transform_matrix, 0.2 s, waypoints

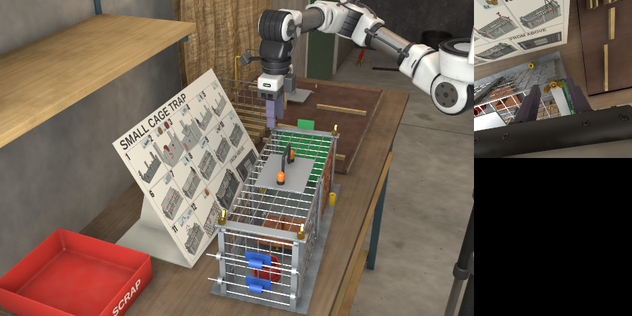R 634 192 183, 0 0 -100, 0 -100 0, 43. Base. Camera 258 1240 732, 36 -78 -51, -91 -40 -2
matrix: 1.000 -0.005 -0.003 0.634 -0.005 -1.000 -0.001 0.192 -0.003 0.001 -1.000 0.183; gripper: 0.043
base: 0.000 0.000 0.000

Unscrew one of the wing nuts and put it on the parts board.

matrix: 0.921 -0.389 -0.004 0.634 -0.389 -0.921 0.000 0.192 -0.003 0.001 -1.000 0.185
